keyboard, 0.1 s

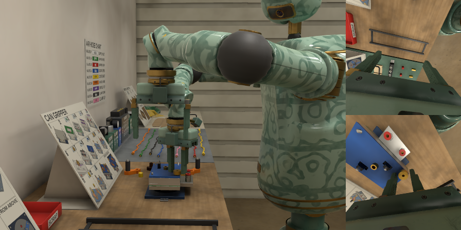R 15 292 1098, 0 100 0, 85 0 -52, 33. L -29 152 891, -1 100 -1, 100 1 -5, 108. Base. Camera 384, 0 12 99, 100 0 0

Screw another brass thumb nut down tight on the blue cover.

R> a1 r12 w4 q3
